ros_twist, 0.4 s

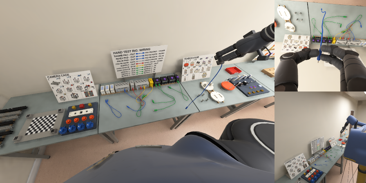R 474 -584 573, 45 0 -89, 0 100 0, 2, tips 0 -14 158, 15 10 160, -15 11 161. Base. Head -12 52. Camera 125 -26 877, 60 -12 -79, -21 -98 -1

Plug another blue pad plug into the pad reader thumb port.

twist: {linear: {x: 0.042, y: 0.005, z: 0.010}, angular: {x: 0.00, y: -0.18, z: 0.00}}
gripper: {position: 0.000}
thumb: {thumb_x: 0.000, thumb_y: 0.000, thumb_z: 0.000}
index: {index_x: 0.000, index_y: 0.000, index_z: 0.000}
middle: {middle_x: 0.000, middle_y: 0.000, middle_z: 0.000}
cmd_vel: {linear: {x: 0.000, y: 0.000}, angular: {z: 0.000}}
head: {pan: 0.00, tilt: 0.00}
